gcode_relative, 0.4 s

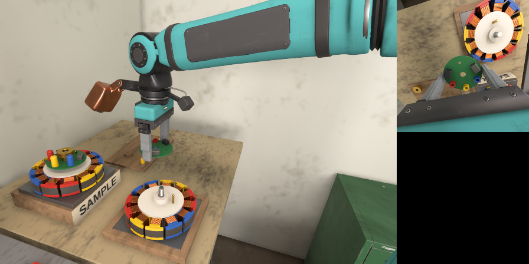R 572 -9 127, 0 -1 -100, -29 96 0, 83. Base. Camera 215 364 408, 49 -77 -42, -83 -56 6

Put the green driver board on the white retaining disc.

G91 G1 X-54.3 Y45.5 Z-7.6 A0.0 B0.0 C0.0 S73.1
